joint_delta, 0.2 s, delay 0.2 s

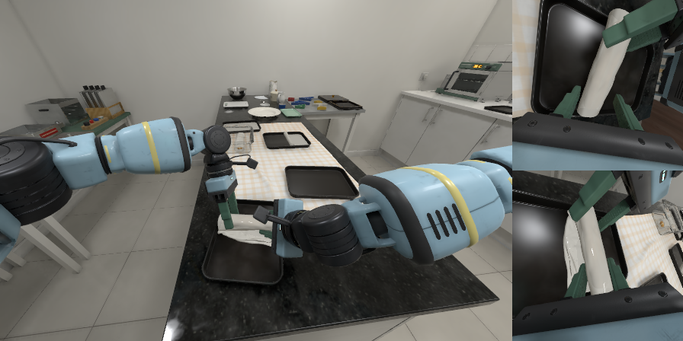R joints 139 29 -120 128 -144 49 31, 496 -23 41, 61 44 -66, 76 -8 64, 35. L joints 127 19 -105 73 128 -87 -43, 513 66 40, -40 -20 -89, -91 9 40, 61. Torso joints 389. Base. Head 0 35. Camera 209 0 410, 82 0 -57, 0 -100 0

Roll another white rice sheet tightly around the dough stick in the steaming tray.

R500500500500499500501498 L499508498526486521511500 B500500500
